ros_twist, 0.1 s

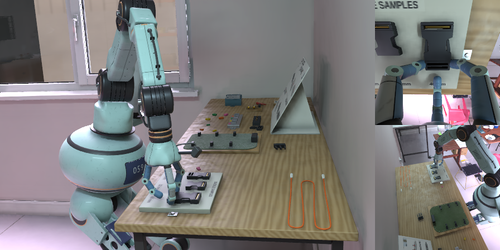R 383 -374 29, 2 2 -100, -22 -97 -2, 42, tips 0 -34 146, 31 17 147, -15 9 141. Base. Camera 989 -1335 482, -47 85 -23, 88 47 -5

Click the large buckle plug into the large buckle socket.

twist: {linear: {x: 0.005, y: -0.006, z: 0.010}, angular: {x: 0.00, y: 0.00, z: 0.00}}
gripper: {position: 0.044}
thumb: {thumb_x: 0.000, thumb_y: -0.032, thumb_z: 0.001}
index: {index_x: 0.018, index_y: 0.013, index_z: -0.010}
middle: {middle_x: -0.022, middle_y: 0.012, middle_z: 0.001}
cmd_vel: {linear: {x: 0.000, y: 0.000}, angular: {z: 0.00}}
